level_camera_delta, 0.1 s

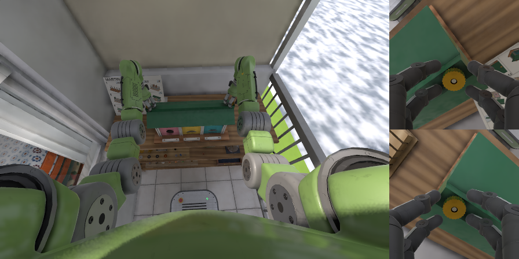R 234 625 560, 0 100 0, -77 0 -64, 32, tips 19 -24 147, 18 24 147, -18 23 147, -18 -24 146. L -289 625 530, 0 100 0, -81 0 58, 32, tips 19 24 146, 18 -24 146, -18 -24 146, -18 24 147. Base. Camera 892, 0 87 50, 100 0 0

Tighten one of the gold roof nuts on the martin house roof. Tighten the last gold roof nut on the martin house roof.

R500501500500447500501t500500500i500499500m500500500r500501500 L500501500500446500501t500500500i500500500m500500500r500499500 B500500500
